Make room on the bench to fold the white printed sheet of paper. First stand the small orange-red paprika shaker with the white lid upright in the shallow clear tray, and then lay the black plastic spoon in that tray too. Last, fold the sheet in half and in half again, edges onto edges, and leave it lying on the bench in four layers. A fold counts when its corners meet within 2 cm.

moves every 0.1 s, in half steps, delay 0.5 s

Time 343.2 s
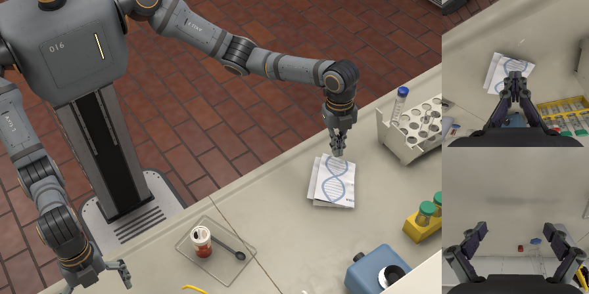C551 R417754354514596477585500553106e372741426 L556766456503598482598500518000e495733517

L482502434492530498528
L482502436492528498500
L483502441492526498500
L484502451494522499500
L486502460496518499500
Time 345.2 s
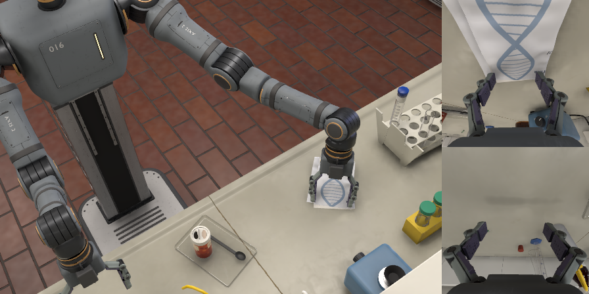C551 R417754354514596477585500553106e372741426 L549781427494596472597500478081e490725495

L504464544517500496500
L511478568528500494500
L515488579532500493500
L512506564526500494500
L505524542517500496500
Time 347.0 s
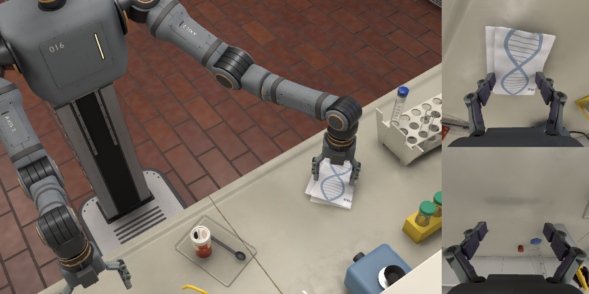C551 R417754354514596477585500553106e372741426 L553777442498600493597500478080e490726497

L495500503
L498488502
L498468502
L495450503
L491442504500496500500
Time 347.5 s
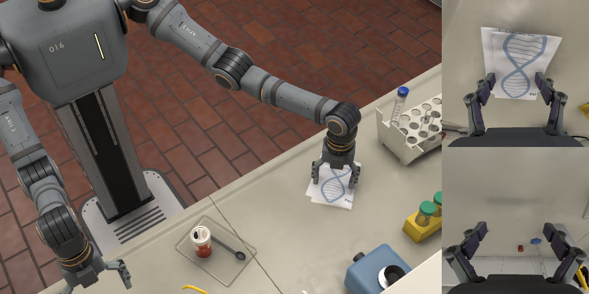C551 R417754354514596477585500553106e372741426 L553782442499600493597499478081e490726497

L484448507498492500516
L478458505495480497500
L476464505491466496500
L475476503487448493500
L475486503483434492500
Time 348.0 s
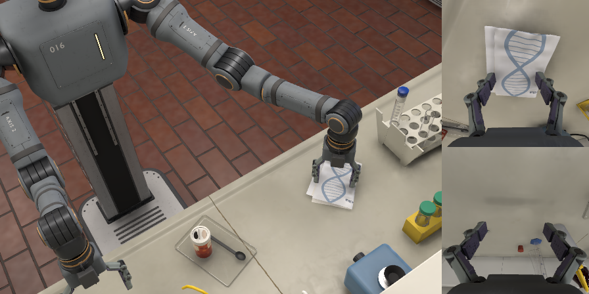C551 R418754353514596477585500553106e372741426 L553777441499600493597500478080e490726498

L473494502482426490500
L473496502480424489500
L475496503480426487500
L475498503480428489500
L477498501480428489500
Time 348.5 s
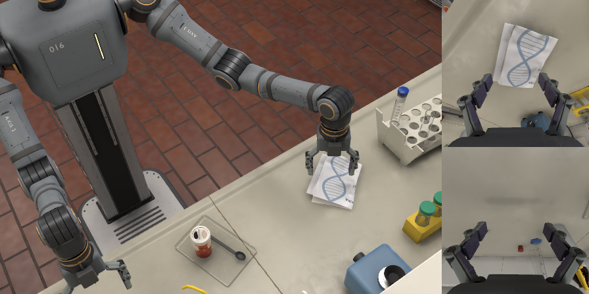C551 R417754354514596477585500553106e372741426 L549769442504599488600496500096e489735505

L475498503480426489500
L475496503480424489500
L475496503480424489500
L477496503482426490500
L477498503484432490500
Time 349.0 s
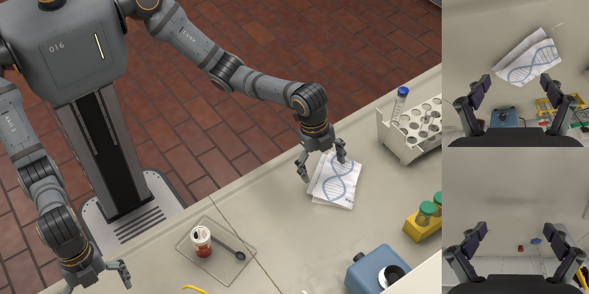C551 R417754354514596477585500553106e372741426 L544769442522596481585491552096e484745513

L483496502488446491500
L487498503491462494500
L491498502495478495500
hold
L497498503498496500500
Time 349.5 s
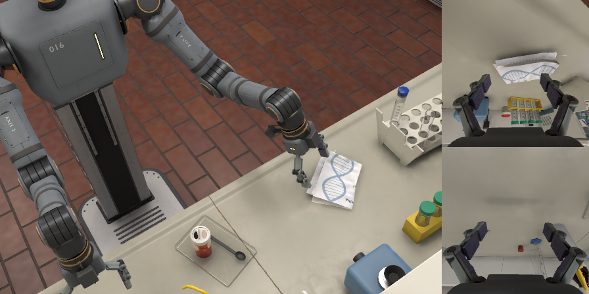C551 R417754354514596477585500553106e372741426 L540769443538591484549495587096e477750514

hold
hold
hold
hold
hold
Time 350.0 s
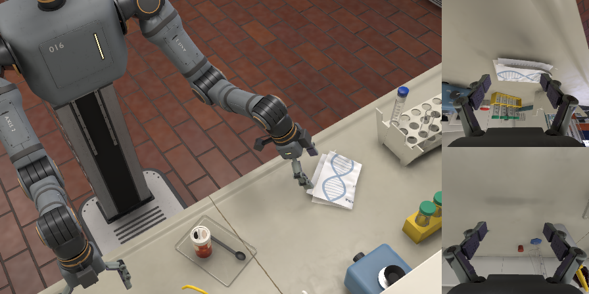C551 R417754354514596477585500553106e372741426 L538769443546588490523500597096e472753511

hold
L500496500
hold
hold
L498498502
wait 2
L502498511501502504460
